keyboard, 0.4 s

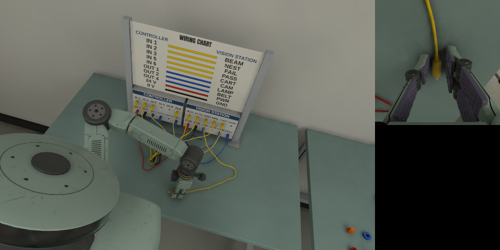R 76 1020 527, -12 99 -1, 4 0 -100, 24. Base. Camera 1041, 9 75 66, 99 -12 0

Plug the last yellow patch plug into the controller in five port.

> e1 x24
